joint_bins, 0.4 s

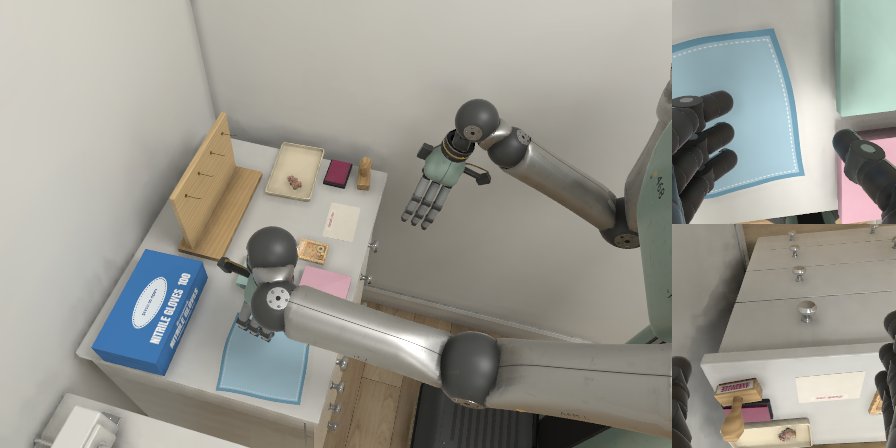R joints -12 -1 4 131 2 -104 -97, 419 -260 890, 25 0 -97, 0 100 0, 126, tips 0 -75 145, 23 74 147, 0 74 147, -23 74 147. L joints 38 -9 4 62 -64 -97 145, 648 82 870, 11 -7 -99, -18 -98 5, 68, tips 0 44 145, 23 -42 146, 0 -42 146, -23 -41 147. Torso joints 803. Camera 452 456 1714, 12 -57 -81, -97 -26 4

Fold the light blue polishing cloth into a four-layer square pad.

128 128 128 128 128 128 128 255 128 128 128 128 128 128 128 128 128 128 128 128 127 132 134 127 139 120 134 80 128 118 128 128 139 128 128 139 128 128 134 128 128
